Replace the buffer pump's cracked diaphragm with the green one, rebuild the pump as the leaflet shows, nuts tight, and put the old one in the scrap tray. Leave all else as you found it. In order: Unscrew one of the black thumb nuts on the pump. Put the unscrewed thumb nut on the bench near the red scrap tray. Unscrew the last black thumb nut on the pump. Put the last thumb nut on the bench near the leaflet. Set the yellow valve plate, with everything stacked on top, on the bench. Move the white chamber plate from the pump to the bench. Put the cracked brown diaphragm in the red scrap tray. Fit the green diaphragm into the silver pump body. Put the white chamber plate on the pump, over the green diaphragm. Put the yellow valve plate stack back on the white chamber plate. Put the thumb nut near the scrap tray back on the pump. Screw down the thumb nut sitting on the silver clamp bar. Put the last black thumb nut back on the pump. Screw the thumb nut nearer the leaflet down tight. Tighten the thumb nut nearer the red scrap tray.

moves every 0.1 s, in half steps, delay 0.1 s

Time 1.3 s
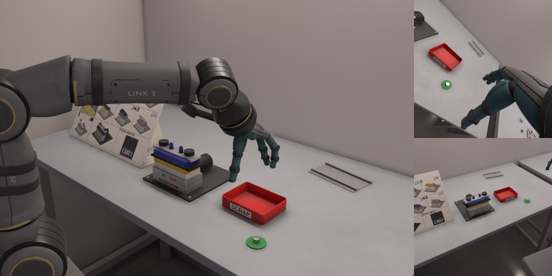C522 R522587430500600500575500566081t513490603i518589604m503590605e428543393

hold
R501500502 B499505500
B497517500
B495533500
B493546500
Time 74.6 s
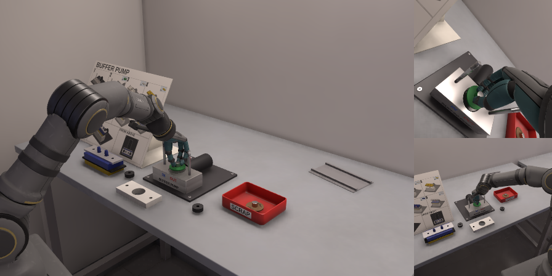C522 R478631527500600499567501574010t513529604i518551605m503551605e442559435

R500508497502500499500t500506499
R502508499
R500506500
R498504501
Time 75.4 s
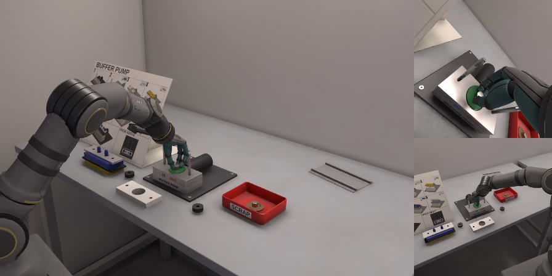C522 R477633527500600499567500574010t513528605i518551605m503551605e441558435

hold
R506500498
R506500501
R504502502
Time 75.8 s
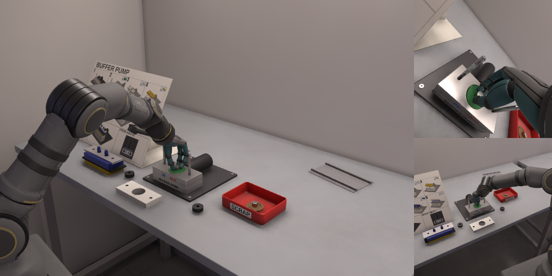C522 R478633526500600499567500574010t513529605i518551605m503551605e442559435

hold
R499502498t498507498
hold
Rt498508497i500496499m501497498
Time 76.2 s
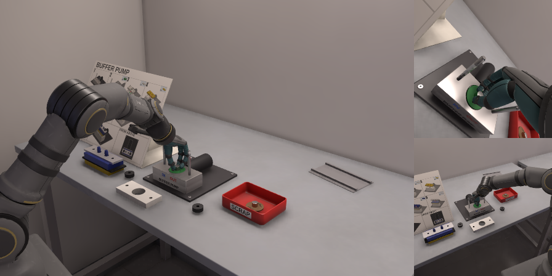C522 R478633527500600499567500574010t513529605i518551605m503550605e442559435

Rt499508497i500495499m501496498
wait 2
R500502500t499504499i500498499m500498499
Rt500500501i500501500m499500500
Rt500499500m500501500
Rt500498500i500502500m500502500
Rt500497500i500502500m501503500
Rt500497500i500503500m500503500
Rt500491500i500506500m500506500
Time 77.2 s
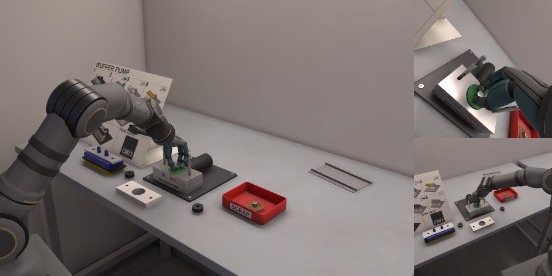C522 R478633526500600499567500574013t513528604i518554605m504554605e442559435

Rt500490500i500504500
Rt500489500m500503500
Rt500491500i500502500
R494488495t500489500i499507501m500504501
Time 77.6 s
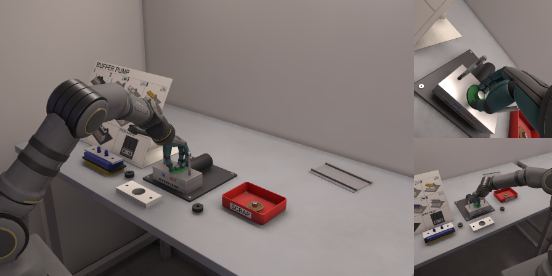C522 R478633526500600499567500574026t513519604i518557605m503558605e442559435

R481466485t500489500i499514501m500510501
R456450469t500487500i500517500m500515500
R425454449t500487500i500517499m500518499
R403478436500498500500t500490500m500514499e414444448
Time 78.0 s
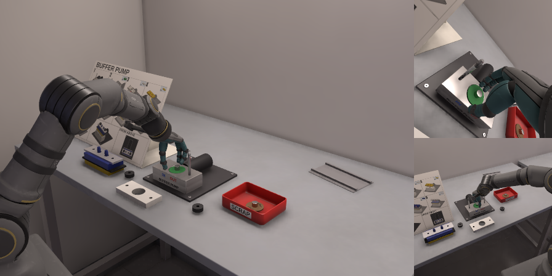C522 R473628523500600500567500574052t513506604i517572606m503570606e434552430

R395508430i500506500
R411540437t500497500
R439566454
R468566474
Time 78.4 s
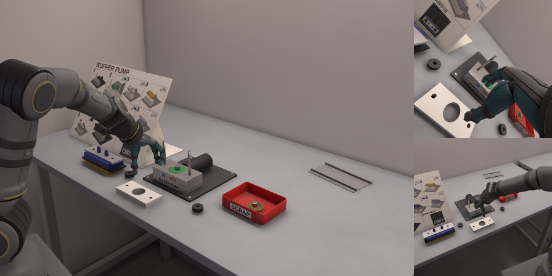C522 R455630511501600500566499575070t513498604i518581605m503580605e419546424

R485542491
R496516498
hold
hold
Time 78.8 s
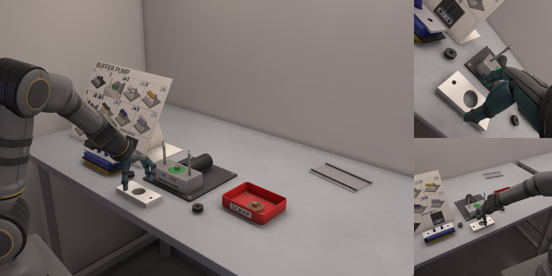C522 R452637509501600500566500575070t513498604i518581605m503581605e420546425

hold
R502518499501502502500
R499534498
R499542498
R500534500
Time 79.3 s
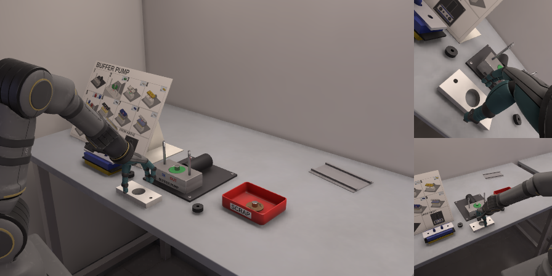C522 R452641509500600500567500574070t513498604i518581605m503581605e423547427

hold
hold
R502500499
Rt500504500i500497500m500496500
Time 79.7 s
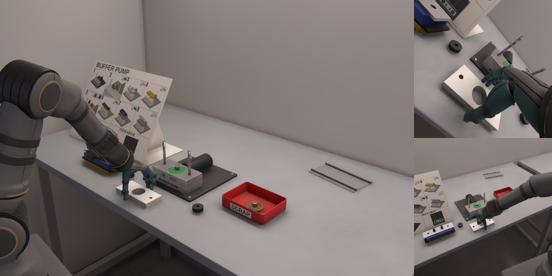C522 R452644509500600500567500574070t513498604i518581605m503581605e424548429

Rt500506500i500495500m500494500
Ri500495500
Rt500505500i500495500m500495500
Rt500505500i500495500m500495500
R500500500t500506500i500495500m500495500
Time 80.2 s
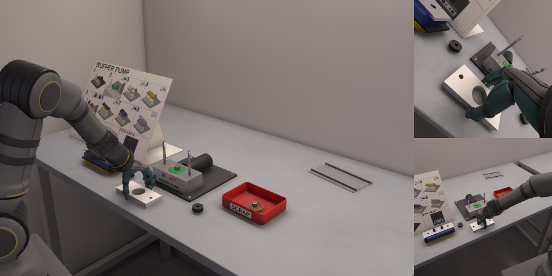C522 R452644509500600500567500574059t513503604i517575605m503575605e424548428

Rt500501500i500495500m500500501
Rt501520499i500488500m500494500
Rt503539491i500476497m500487498
Rt505553479i499466491m500481495
Ri499466491
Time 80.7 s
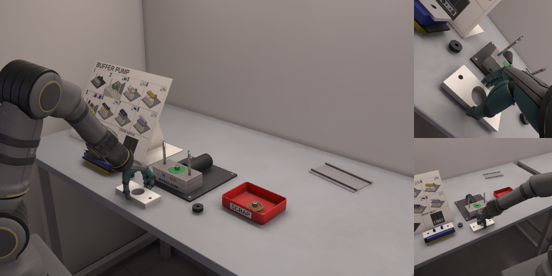C522 R452644509500600500567500574053t513507605i518572606m503572605e424548429

Rt505552478i499464489m501479494
Rt505551478
Rm501479495
hold
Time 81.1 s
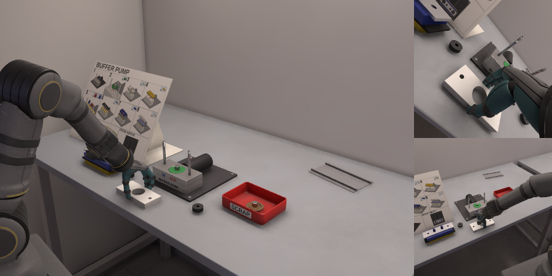C522 R452644509500600500567500574051t513508605i514572605m503572605e424548429

hold
R506464501
R510428503
R516396508
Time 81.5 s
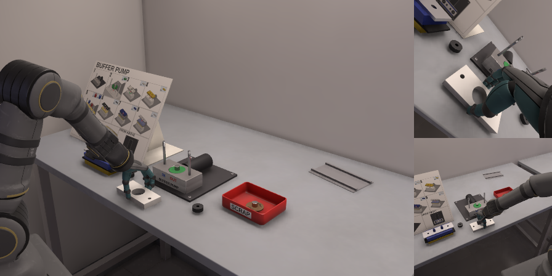C522 R452641510500600500567500574051t514508605i513572605m502571605e421546426

R520388513
R532388521
R542394528t502552478i504464490m502481495e515502491
R558404536e551510501
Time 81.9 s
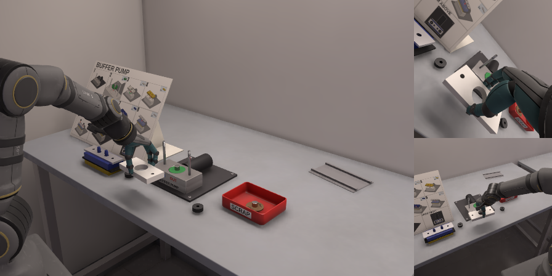C522 R456621512500600500567500574051t514508605i513571605m501571605e417545422

R571416543
R583438552
R587464557
R574500547
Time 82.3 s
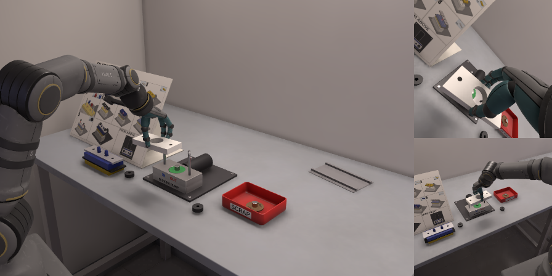C522 R469607521500600500567500574051t508509604i520571605m504573605e432550427

R553528532
R528530516t510551479i497465490m500478495
hold
R503502500t511551478
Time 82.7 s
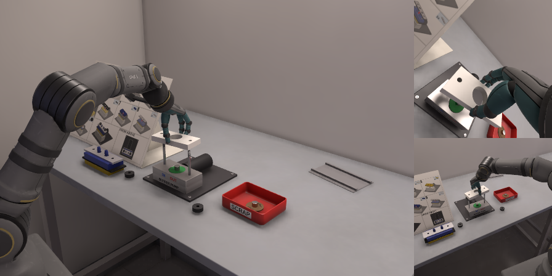C522 R478610526499600500567501574051t507509604i520571605m504573605e438554431

hold
hold
R500500500501506502500t510551478
R498500501501518502500
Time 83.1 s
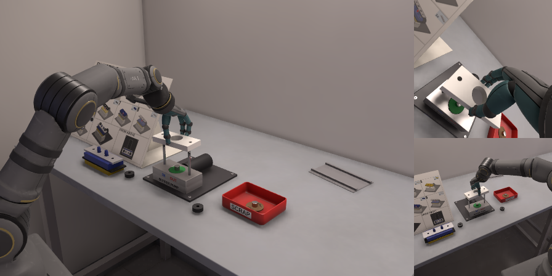C522 R478611526500600500567500574051t510508605i520571605m505573605e438554431

R497504500502522499500
R497506500502516499500
R499510498t508552477
R502510499
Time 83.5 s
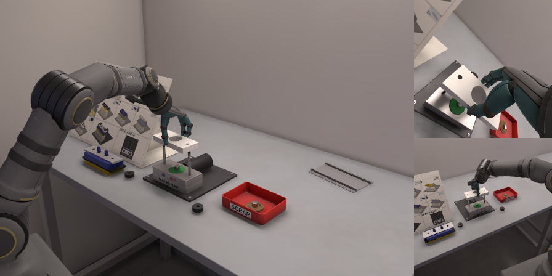C522 R478612527500600501575499566051t513508605i519571605m505572605e436554433

R500512500
R500512500
R500514500
R502498499
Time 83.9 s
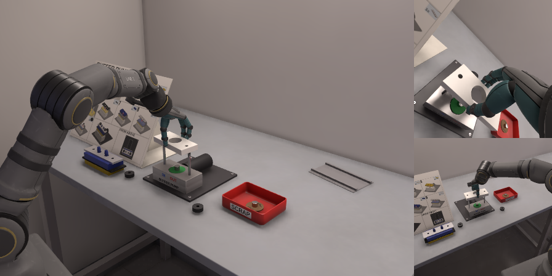C522 R478613527500600502575499566051t515508605i519571605m504572605e436554433

hold
hold
R500500500
hold
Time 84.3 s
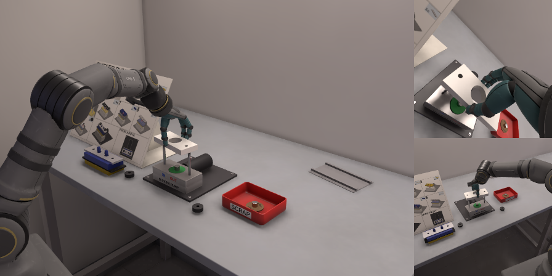C522 R478613527500600501575499566051t515508605i519571605m504572605e436554433

hold
R501502502
R501506502
R501506502498498501500
R501506502498496501500
R498504501500498500500
R497504500500504500500
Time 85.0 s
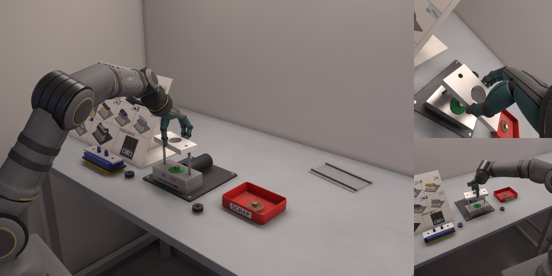C522 R478613527500600501574500567051t516508605i519571605m504571605e436554433

R499504498500506500500
R499506498
R502506496500498500500
R502504496500494500500t504552478
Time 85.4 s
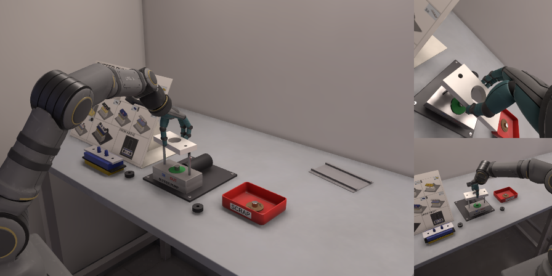C522 R477613527500600501575499566051t516508605i519571605m504572605e436554433

R504504495
R505506496498500501500
R506506498498504501500
R506506501498508501500
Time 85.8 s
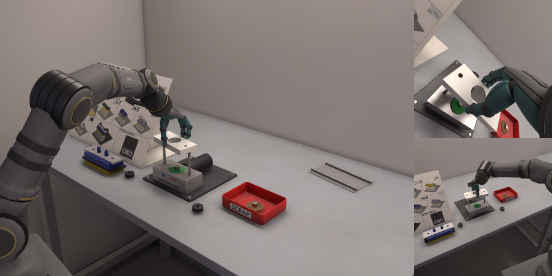C522 R477613527500600501574499567051t516508605i519571605m504571605e436554433

R506504501500504500500
R504504502500500500500
R503506500500496500500t503552478
R502506499
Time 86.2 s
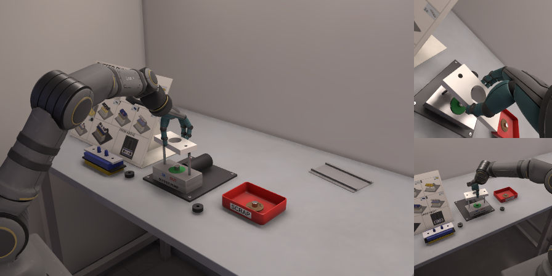C522 R478613527500600501575500566051t516508605i519571605m504571605e436554433

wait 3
R502506499
R502508499
R500510500
R502514499
hold
